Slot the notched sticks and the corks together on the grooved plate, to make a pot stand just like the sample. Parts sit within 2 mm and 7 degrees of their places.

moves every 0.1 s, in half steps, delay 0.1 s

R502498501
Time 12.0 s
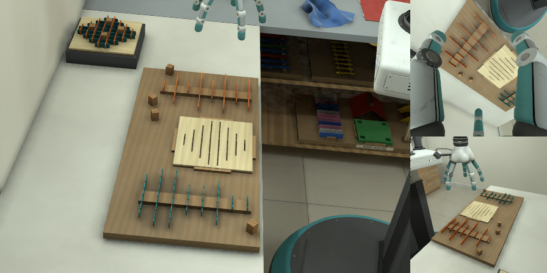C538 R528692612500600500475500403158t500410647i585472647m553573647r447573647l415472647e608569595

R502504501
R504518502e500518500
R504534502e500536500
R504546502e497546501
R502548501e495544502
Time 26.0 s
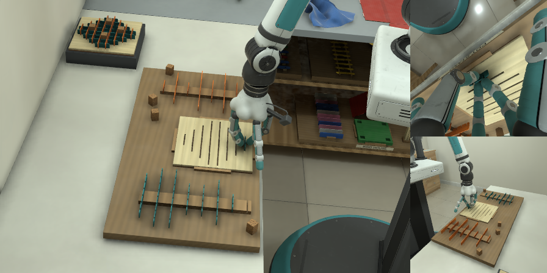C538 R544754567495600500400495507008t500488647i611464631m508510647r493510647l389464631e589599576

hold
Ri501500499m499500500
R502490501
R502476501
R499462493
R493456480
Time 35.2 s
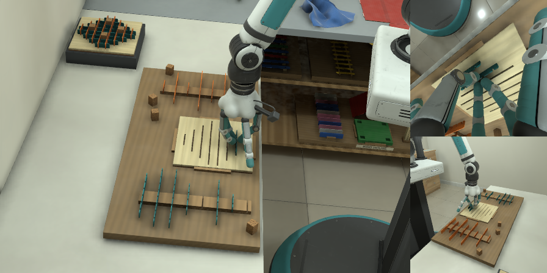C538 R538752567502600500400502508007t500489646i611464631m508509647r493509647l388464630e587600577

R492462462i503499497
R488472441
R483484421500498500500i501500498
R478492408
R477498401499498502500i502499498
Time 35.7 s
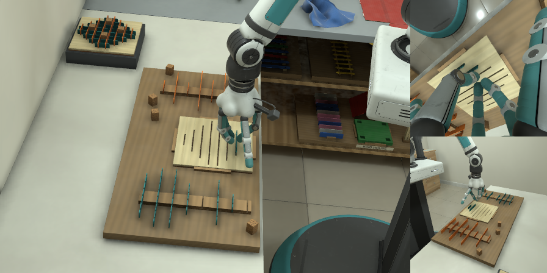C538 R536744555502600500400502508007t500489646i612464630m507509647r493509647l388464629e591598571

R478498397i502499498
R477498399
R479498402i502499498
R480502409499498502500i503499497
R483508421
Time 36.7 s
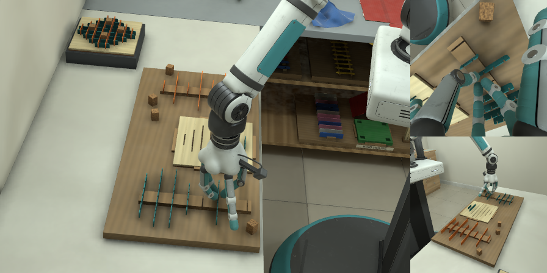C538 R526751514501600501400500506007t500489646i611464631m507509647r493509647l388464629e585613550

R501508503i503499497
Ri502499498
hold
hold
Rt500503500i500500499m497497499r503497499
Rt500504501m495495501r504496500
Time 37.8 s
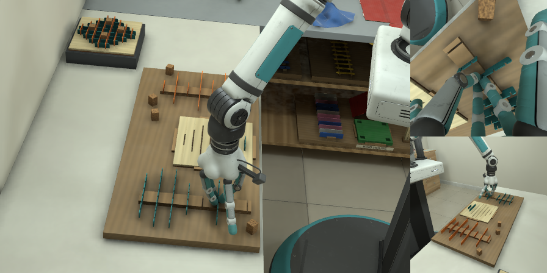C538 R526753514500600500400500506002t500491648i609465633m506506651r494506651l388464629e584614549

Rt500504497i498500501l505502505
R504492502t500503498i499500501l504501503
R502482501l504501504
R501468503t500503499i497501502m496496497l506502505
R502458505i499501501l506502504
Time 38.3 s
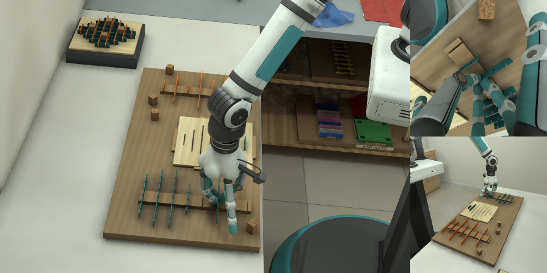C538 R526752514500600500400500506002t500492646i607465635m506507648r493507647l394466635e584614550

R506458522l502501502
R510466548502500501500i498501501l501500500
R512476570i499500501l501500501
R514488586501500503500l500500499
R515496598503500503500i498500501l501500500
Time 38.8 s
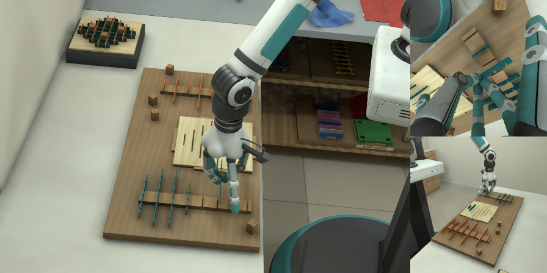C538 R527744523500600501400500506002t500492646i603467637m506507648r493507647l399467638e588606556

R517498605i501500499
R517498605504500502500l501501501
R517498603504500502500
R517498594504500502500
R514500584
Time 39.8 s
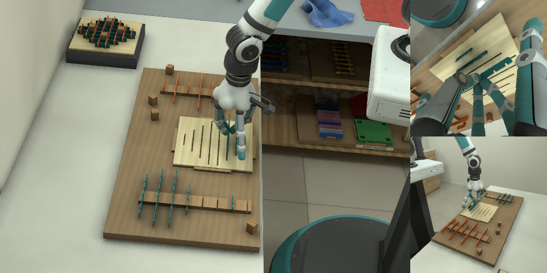C538 R533745567497600504400496506002t500492646i602467639m506507648r493507647l400468639e591598576

hold
R502500501
hold
hold
hold
R502508501499502497500
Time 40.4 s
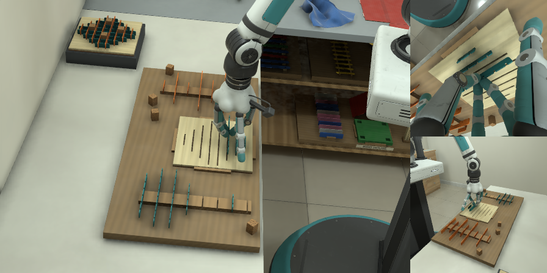C538 R533748568497600504400496506002t500492646i602467639m506507648r493507647l400468639e589599576

R502518501497502497500
R502518501
R502510501
R502506501
R502508501
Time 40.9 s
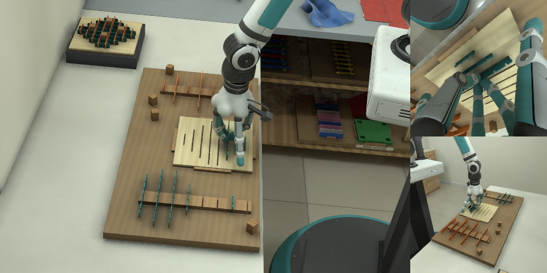C538 R533752568498600503400498507002t500492646i602467639m506507648r493507647l400468639e586601576

R502508501498500499500
R502506501
R502504501496500500500
R502502501494500498500
R501500503495500496500
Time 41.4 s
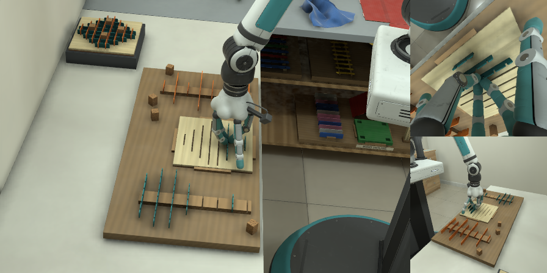C538 R533754568499600501400499507002t500492646i602467639m506507648r493507647l400468639e585603576

R499498502495500496500
R502498501497500497500
hold
hold
Rt500502499i503499498m497497498r503498498
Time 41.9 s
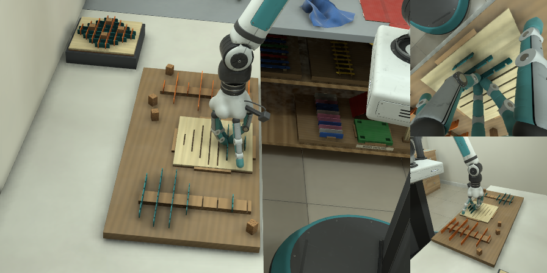C538 R533754568502600499400502507002t500492646i602467639m506507648r493507647l400468639e584604577

Rt500501499i501500499m499499499r501499499
Rt500499500i500500501m500501500r500501500
hold
Rt500499500m501501500r500501500
Rt500499500r499501500
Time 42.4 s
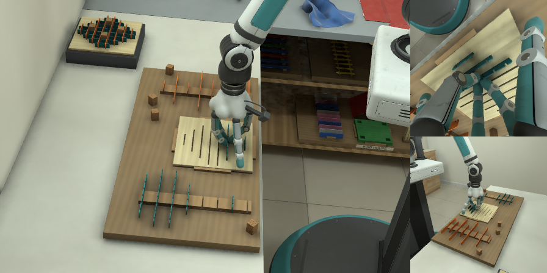C538 R533754568502600499400502507004t500491647i601467639m507508648r493508648l400468639e584604577

Rt500498500m501501500
Ri503499498l499500499
Ri506498495m500501499r501500499l493498495
Ri508497493r501500499l491497493
Ri506498495m499500499l490496492
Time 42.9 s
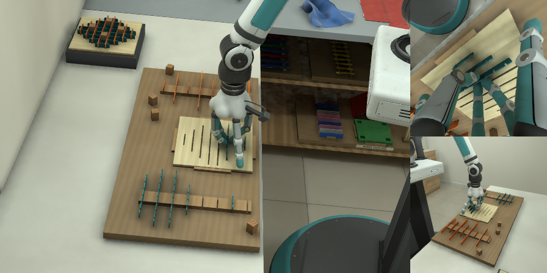C538 R533754568502600499400502507007t500489647i602467639m508509647r492509647l397467637e584604577

Ri511496490l493497494
Rr501500500
R502496501i509497492
R502484501l499500499
R502470501i506498494
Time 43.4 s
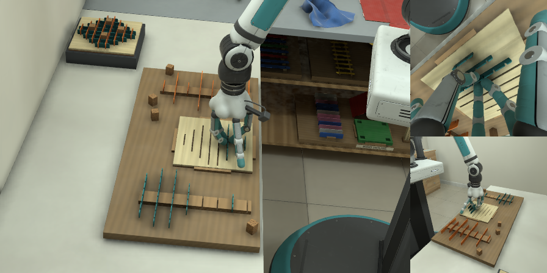C538 R533753568502600499400502507007t500489647i609465633m508509647r493509647l388464630e584603577

R497460492i504499496l499500499
R489460480
R477466462i502499498
R466476447
R458488430i503499497
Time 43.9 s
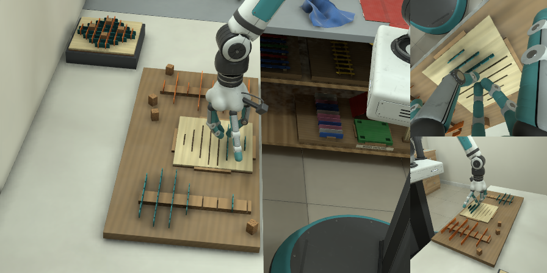C538 R529744561502600499400502506007t500489647i610464631m508509647r493509647l387464629e588600576

R453496421502500501500
R450498418501500503500
R449498415
R448498413
R447498415
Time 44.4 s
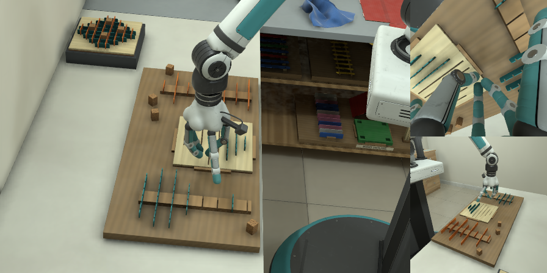C538 R516744540501600500400501507007t500489647i611464631m508509647r493509647l387464629e583607565

R450498418499498502500
R454500424
R459506433
R465514444499500502500
R479526463
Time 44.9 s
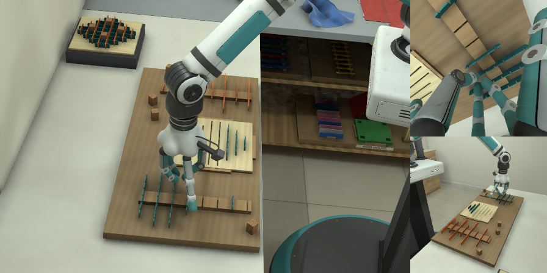C538 R503745519501600500400501506007t500489647i611464631m508509647r493509647l387464629e577620555

R491536481
R498534495
R502526501
R504514502499500502500
hold
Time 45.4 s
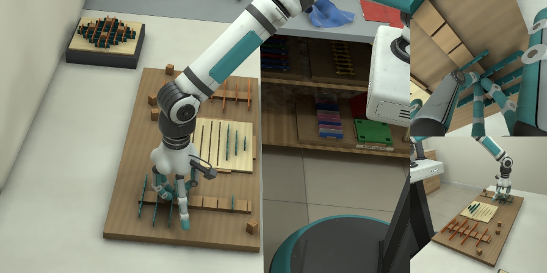C538 R501753515501600500400501506007t500489647i611464631m508509647r493509647l387464629e573628551

R502498501
hold
hold
Rt500501500i502499498m499499500r501499500
Rt500504500m496496500r503496500
Rt500505500r504495501
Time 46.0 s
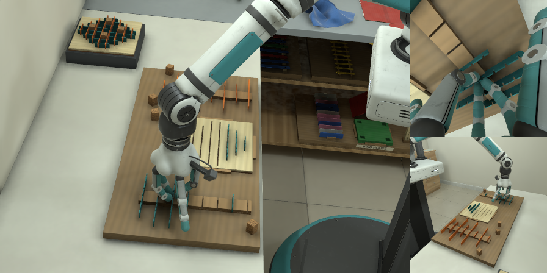C538 R500754515500600500400500506005t500490647i612464630m507509647r493508647l387464629e573629551

Rt500505500i501500499m495494502r505494502
Rt500502498m496495499r505496499
Rt500504496i498501502m496496495r504497495l504501504
Ri497501503l506502505
Ri496501503
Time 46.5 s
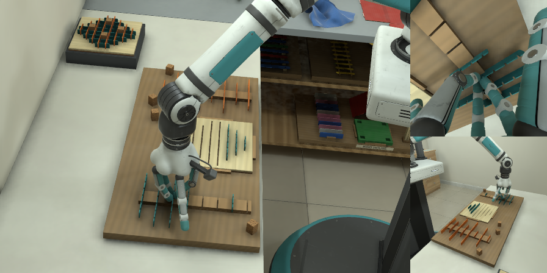C538 R500754515500600500400500506001t500491647i610464631m506506649r494506649l388464630e573628551

Rt500503498i496501503l505502504
Rt500503499l506502505
Ri496502503
R502488501i495502504l505501504
R501476503i495502504l502500501
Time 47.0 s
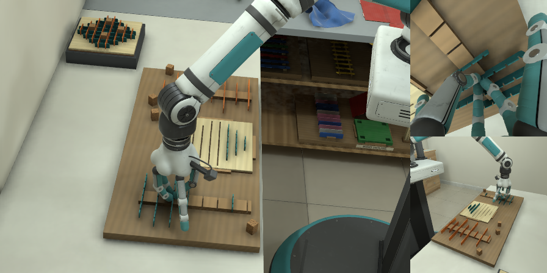C538 R500754515500600500400500506002t500492646i605466636m507507647r494507647l397467638e573629551

R504464506i496501503
R508456512i498500501
R518458529l501501501
R528468551502500501500
R539482573i499500500
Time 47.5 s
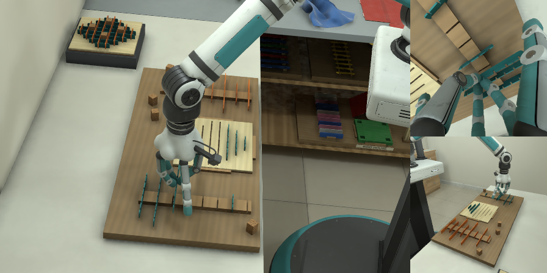C538 R503745519500600500400500506002t500492646i600467639m507507647r494507647l399467639e576621554

R547492585504500502500l501500500
R551496595l500500499
R554498599504500502500
R554498599l500499500
R553498596502500501500
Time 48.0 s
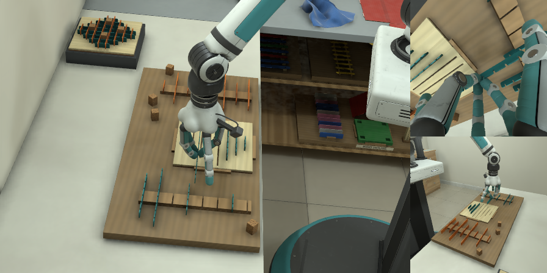C538 R515743543498600502400498506002t500492646i599467639m507507647r494507647l400468639e582608564

R547498589504500502500l500500501
R543500579
R537502566502500501500
R530506556502500501500l499500499
R520514539l498499498
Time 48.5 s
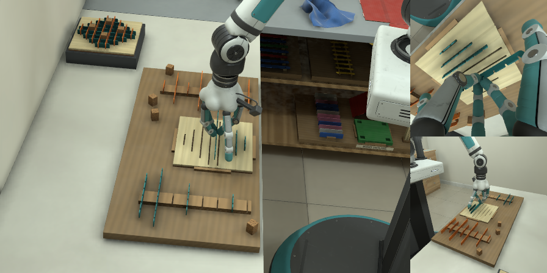C538 R526744564497600504400497506002t500492646i599467639m507507647r494507647l400467640e588600574

R511522520502500501500
R506518507l501500500
Rl502501501
R504498502
hold
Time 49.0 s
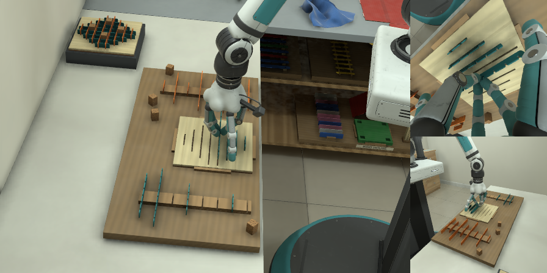C538 R528748568497600505400496506002t500492646i599467639m507507647r494507647l400468639e587601576

hold
R500508500502500496500
R500518500502500494500
R500518500
R501512503499500497500
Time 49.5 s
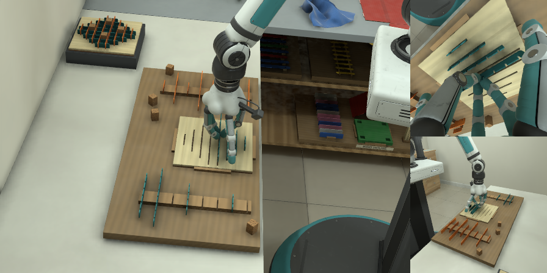C538 R528750568499600506400499506002t500492646i599467639m507507647r494507647l401468639e585603575

R503508503
R504508502
R502506501497500501500
R502506501
R502504501497500501500
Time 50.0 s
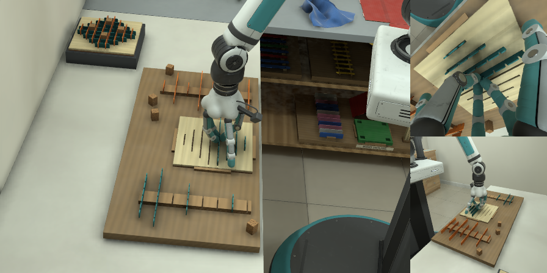C538 R527753568500600504400500506002t500492646i599467639m507507647r494507647l401468639e583605575

R501502498496500498500
R500500500495500496500
R499500502496500494500
R501498503497500497500
hold
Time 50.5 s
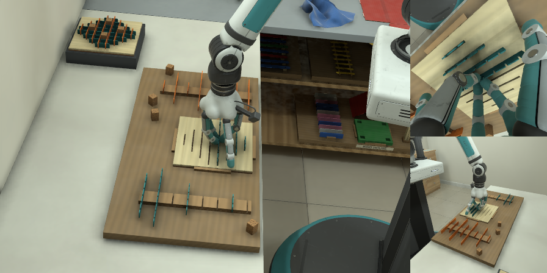C538 R527754568503600501400503506002t500492646i599467639m506507647r494507647l401468639e581606576

hold
R502498501
Rt500502499m497498498r503498498
Rt500501499m499499499r501499499
Rt500499500m500501500r500501500
hold
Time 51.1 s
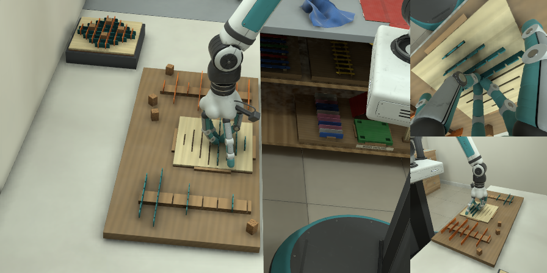C538 R527754568503600501400503506002t500492646i599467639m507507647r494507647l401468639e581606576

Rt500499500m500501500r500501500
Rt500499500m501501500r499501500
Rt500498500
Ri502499498r499501500l498499498
Rt500499500i508498495m500501499r500501499l492497495
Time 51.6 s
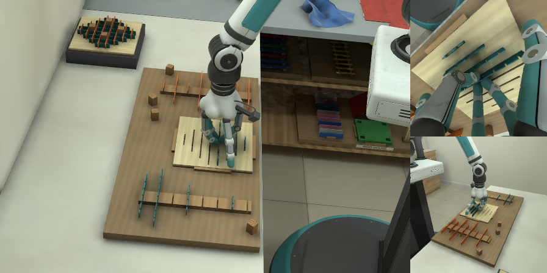C538 R527754568503600501400503506007t500489646i599467639m508509648r492509648l401468639e581606576

Ri510497493m499500499r501501499l491497494
Ri510497493l492497494
Ri506498495r501500500l495498495
Ri504499496
R502496501
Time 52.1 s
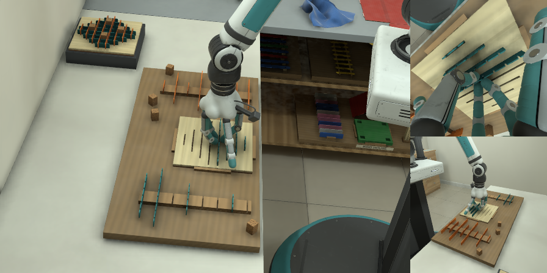C538 R527754568503600501400503506007t500489646i611464631m508509647r493509647l392465633e581606576

R502484501i503499497
R502470501i502499498
R497460492
R489458480i504499496
R473466460i504499496
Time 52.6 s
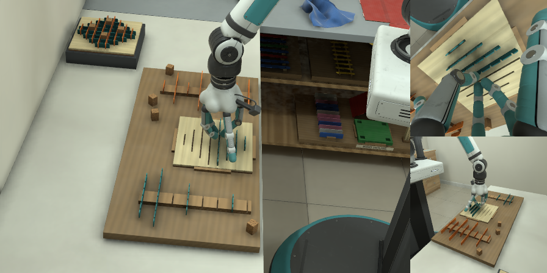C538 R527748566503600501400503506007t500489646i609464632m508509647r493509647l392465634e584603577

R462478445
R454488433
R449494424499500502500i503499497
R445498418
R443498415498500504500
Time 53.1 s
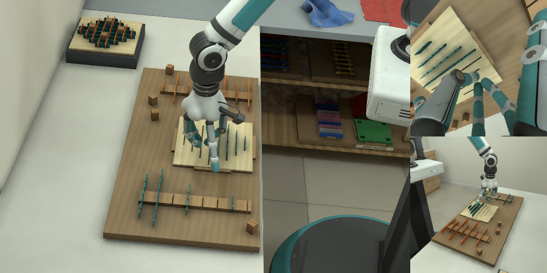C538 R515744549502600501400502506007t500489646i610464632m508509647r493509647l392464634e582606570

R443498415i504499496
R444498416
R445498418
R448500424497500503500
R454506433
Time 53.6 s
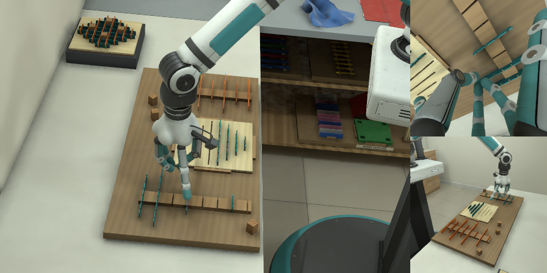C538 R499744526501600501400501506007t500489646i611464631m508509647r493509647l392464634e575619559

R464514446
R477526462499500502500
R488536482
R498534495
R502526501
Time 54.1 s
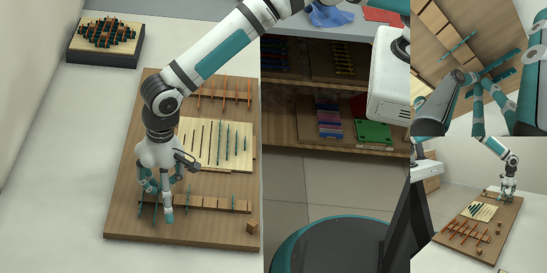C538 R492751516501600500400501506007t500489646i611464631m508509647r493509647l392465634e570633552

R502512501
hold
R502498501
hold
Rt500501500i502499498m498499500r502498500l495499495
Rt500505500m496496500r504495500
Rr504495501
